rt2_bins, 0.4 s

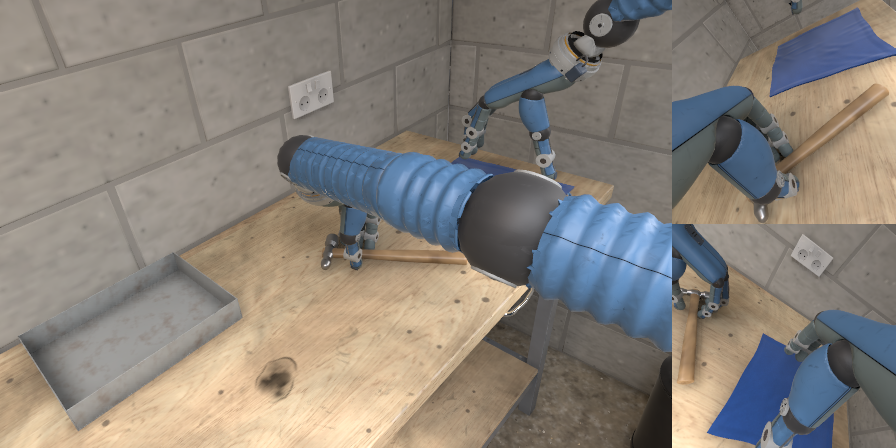R 734 -176 169, 0 0 -100, 100 0 0, 154, tips 26 -17 196, 37 167 199, 7 168 200, -22 168 194. L 900 111 26, -3 -1 -100, -39 92 0, 35, tips 27 -40 199, 37 -100 200, 7 -103 200, -22 -106 193. Camera 309 711 649, 62 -56 -55, -71 -70 -9

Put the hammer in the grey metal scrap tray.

0 128 128 128 128 128 128 0 128 128 128 128 128 128 128 128 128 128 128 128 128 128 128 128 128 128 235 128 125 129 128 128 129 128 133 128 128 132 128
